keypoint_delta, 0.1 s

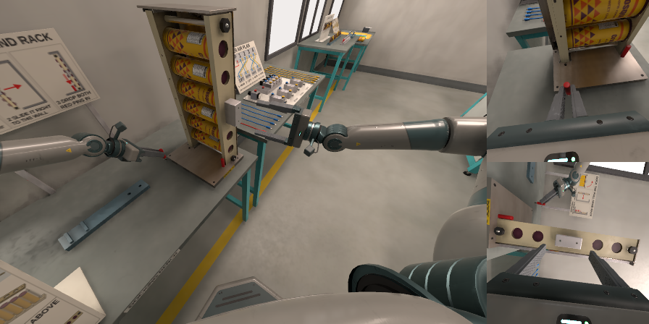R 59 327 516, -91 0 42, 0 -100 0, 110. L -383 521 535, 40 71 58, 82 -1 -57, 14. Base. Camera 623, 0 73 68, 100 0 0

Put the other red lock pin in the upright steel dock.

R500500500 L534511550494499507505498499 B500500500
